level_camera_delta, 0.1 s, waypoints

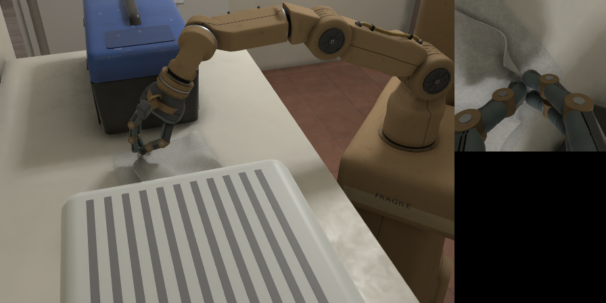R -167 522 723, -52 85 -11, -81 -44 40, 0, tips 0 -10 123, 10 1 124, -10 2 123. Camera 567, -1 60 80, 100 2 0

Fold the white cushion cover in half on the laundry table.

R500499500500500500500t500511495i500491496m500494497
